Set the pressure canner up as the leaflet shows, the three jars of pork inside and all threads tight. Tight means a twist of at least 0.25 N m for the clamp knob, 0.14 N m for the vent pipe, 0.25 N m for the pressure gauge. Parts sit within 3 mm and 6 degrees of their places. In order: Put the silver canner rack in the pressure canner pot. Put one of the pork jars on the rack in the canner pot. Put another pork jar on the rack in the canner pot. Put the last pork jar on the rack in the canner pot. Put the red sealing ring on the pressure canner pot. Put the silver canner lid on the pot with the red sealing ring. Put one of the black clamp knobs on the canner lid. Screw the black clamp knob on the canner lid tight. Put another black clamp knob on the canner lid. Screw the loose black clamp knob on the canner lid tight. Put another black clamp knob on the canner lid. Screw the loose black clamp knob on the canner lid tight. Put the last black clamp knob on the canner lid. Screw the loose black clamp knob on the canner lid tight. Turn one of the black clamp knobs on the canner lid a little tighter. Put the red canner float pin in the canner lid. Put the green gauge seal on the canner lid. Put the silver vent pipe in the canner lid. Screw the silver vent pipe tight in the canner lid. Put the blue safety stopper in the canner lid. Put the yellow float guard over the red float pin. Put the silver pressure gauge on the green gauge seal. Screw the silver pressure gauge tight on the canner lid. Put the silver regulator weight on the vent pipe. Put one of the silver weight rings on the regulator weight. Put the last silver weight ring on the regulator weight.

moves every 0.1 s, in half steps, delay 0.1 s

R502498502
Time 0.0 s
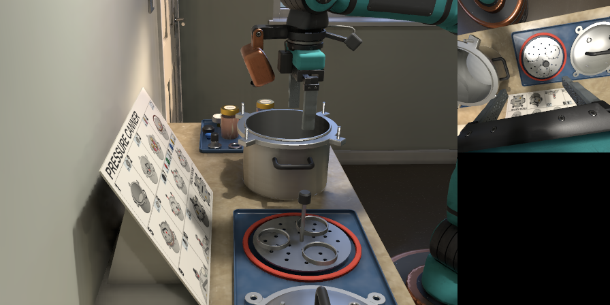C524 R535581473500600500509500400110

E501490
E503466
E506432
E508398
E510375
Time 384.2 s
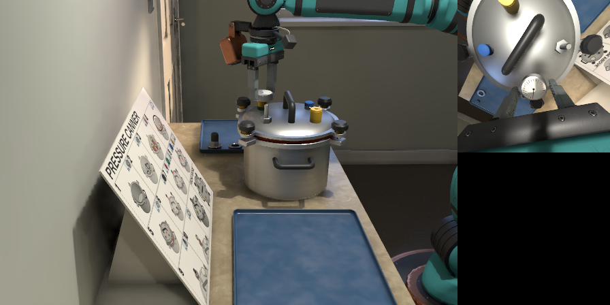C524 R522593545500600500453500412061

R503496501498352501500
R502496502500352500500
R502498500500374500500
R502498500500416500500
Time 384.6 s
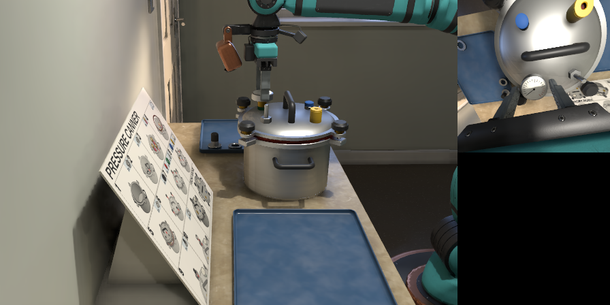C524 R522593545500600500528500404061

hold
hold
hold
R503498499500498500500
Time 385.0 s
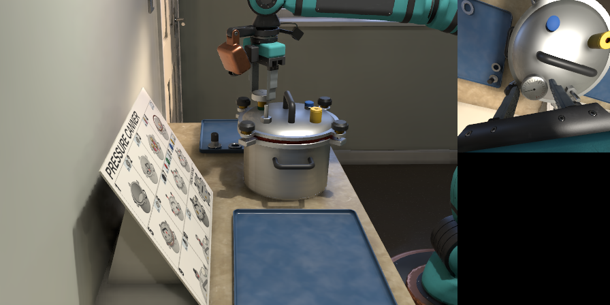C524 R522593545500600500552500415061

hold
R503498499500500500460
R503498499499500502460
R500498500499500502460
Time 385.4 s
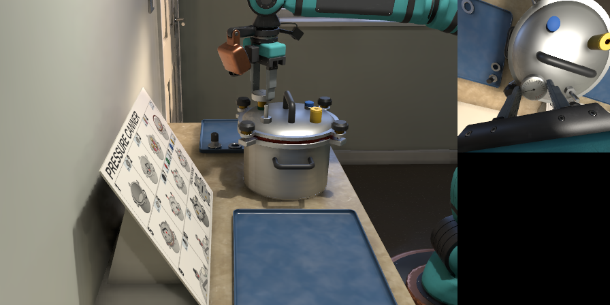C524 R522593545500600500553500415051

R500498500500500500490
R500498500500524500490
R500498500500564500490
R502498501500606500500
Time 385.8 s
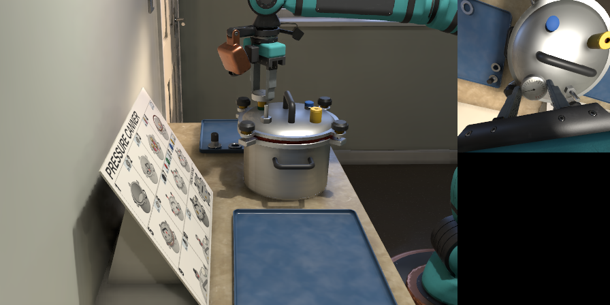C524 R522593545500600500545500411051

R502498501500634500500
R502498501500646500500
R502498500500650500500
R502498502500652500500
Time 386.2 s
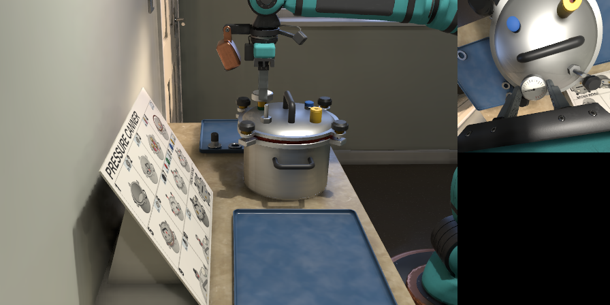C524 R522593545500600500477500403051

R502498501500652500500
R501498502500652500500
R501498502500652500500
R501498501500652500500
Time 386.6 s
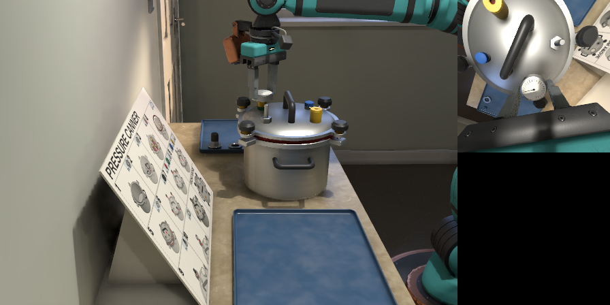C524 R522593545500600500415500447051

R502498501502652501500
R502498501502640501500
R502496500500622500500
R502496502500602500500
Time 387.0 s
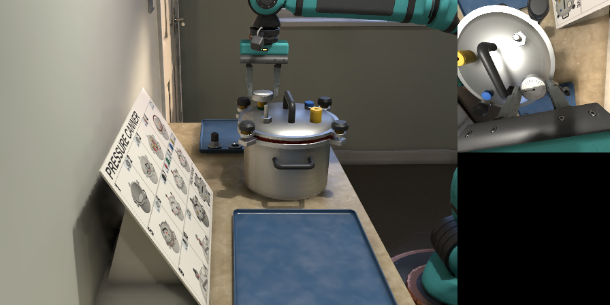C524 R522593545500600500402500518051

R502496502500590500500
R503496501500584500500
R503496501500582500500
R503496501500568500500
